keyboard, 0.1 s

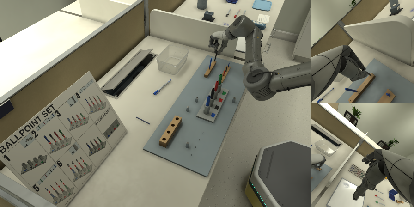R 478 448 1380, 0 100 0, -89 0 46, 104, tips 9 -10 133, 25 112 135, 7 113 135, -11 113 131. L 331 770 1219, -4 100 4, 68 6 -73, 0, tips 16 -38 135, 18 -57 136, 7 -47 79, -11 -43 71. Base. Camera 865, 0 69 73, 100 -1 0

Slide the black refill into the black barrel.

L> r11 s1 thumb 0 -1 -1 index -1 0 0 middle 0 0 -2
